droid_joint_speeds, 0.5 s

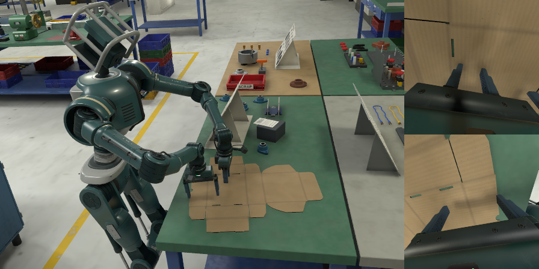R joints 72 26 -104 102 -117 72 -15, 397 -66 32, 8 1 -100, -99 -14 -8, 110. L joints 70 23 -99 81 -107 71 -116, 470 88 15, 1 0 -100, 2 -100 0, 41. Torso joints 455. Base. Camera 748 -1329 986, -23 86 -46, 97 21 -8

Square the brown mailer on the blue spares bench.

[0.04, 0.03, 0.04, -0.12, 0.13, -0.01, -0.17, 0.17, 0.05, 0.05, 0.03, 0.05, 0.03, 0.04, 0.07, 0.67, 0.000, 0.000, 0.000, 0.000]
